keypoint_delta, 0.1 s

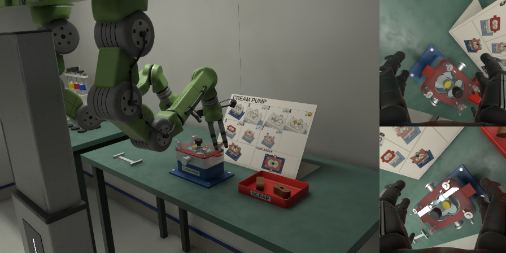R 79 431 1338, 18 90 41, 5 40 -91, 125, tips 18 -71 147, 18 70 147, -18 71 147, -18 -71 147. L -55 432 1481, 42 89 16, 91 -41 -10, 126, tips 19 71 147, 18 -71 147, -18 -71 147, -18 71 147. Base. Camera 1465, -2 29 96, 100 7 0

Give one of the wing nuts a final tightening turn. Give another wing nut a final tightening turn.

R500496507511517472492492508t500512500i500488500m500488500r500512500 L505496490472518519503492491t500490500i500512500m500511500r500488500 B500500500
